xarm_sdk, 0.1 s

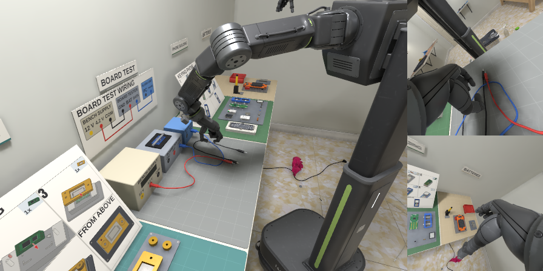R 560 -97 518, 0 0 -100, 100 0 0, 81, tips 13 -10 103, 18 89 104, 3 89 105, -11 90 102, -24 88 86. L 254 496 85, 0 1 -100, 53 85 0, 10, tips 14 -23 90, 14 -55 91, 5 -36 62, -9 -34 55, -18 -33 50. Base. Camera -430 883 596, 76 -39 -52, -47 -89 -1
right.set_servo_cartesian([560.1, -96.7, 518.5, -179.9, 0.1, 89.9])
right.set_gripper_position(850)
right.move_thumb(12.6, -10.3, 103.3)
right.move_index(17.7, 89.0, 104.3)
right.move_middle(3.3, 89.5, 105.3)
right.move_ring(-10.5, 89.9, 102.2)
right.move_little(-23.7, 87.8, 85.8)
left.set_servo_cartesian([253.5, 495.9, 84.6, 179.7, -0.1, 148.3])
left.set_gripper_position(105)
left.move_thumb(14.4, -23.3, 89.9)
left.move_index(14.5, -55.3, 91.2)
left.move_middle(5.4, -36.3, 61.9)
left.move_ring(-8.7, -34.1, 55.0)
left.move_little(-17.6, -33.1, 50.0)
base.move(0.0, 0.0, 0.0)

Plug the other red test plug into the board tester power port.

right.set_servo_cartesian([560.4, -96.6, 518.4, -179.9, 0.1, 89.9])
left.set_servo_cartesian([244.1, 487.7, 82.6, 180.0, -0.2, 159.8])
left.set_gripper_position(53)
left.move_thumb(14.9, -25.8, 89.5)
left.move_index(14.9, -53.2, 90.4)
left.move_middle(5.4, -36.3, 61.0)
left.move_little(-17.7, -33.1, 49.7)
base.move(-0.1, 0.1, 0.0)
